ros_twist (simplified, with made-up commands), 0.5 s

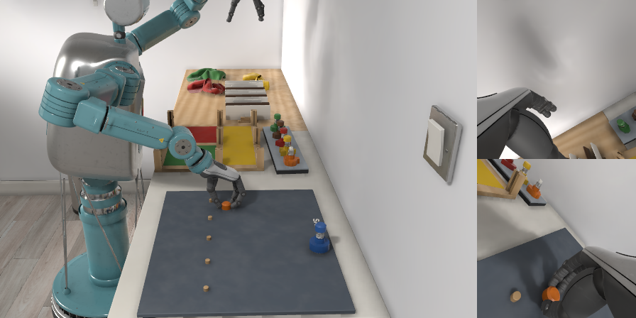R 346 -525 25, 4 0 -100, 100 -1 4, 19, tips 15 30 123, 21 64 125, 4 65 124. L 561 81 413, 0 0 -100, -100 0 0, 96, tips 15 12 123, 21 -106 124, 4 -106 125. Base. Camera 103 -1614 652, 23 88 -41, 97 -25 0

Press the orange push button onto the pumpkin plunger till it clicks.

right_twist: {linear: {x: -0.002, y: 0.000, z: 0.006}, angular: {x: 0.00, y: 0.00, z: 0.00}}
right_gripper: {position: 0.005}
right_thumb: {thumb_x: -0.002, thumb_y: -0.006, thumb_z: 0.003}
right_index: {index_x: 0.000, index_y: 0.003, index_z: 0.000}
right_middle: {middle_x: 0.000, middle_y: 0.000, middle_z: 0.000}
left_twist: {linear: {x: 0.000, y: 0.000, z: 0.000}, angular: {x: 0.00, y: 0.00, z: 0.00}}
left_gripper: {position: 0.096}
left_thumb: {thumb_x: 0.000, thumb_y: 0.000, thumb_z: 0.000}
left_index: {index_x: 0.000, index_y: 0.000, index_z: 0.000}
left_middle: {middle_x: 0.000, middle_y: 0.000, middle_z: 0.000}
cmd_vel: {linear: {x: 0.000, y: 0.000}, angular: {z: 0.000}}
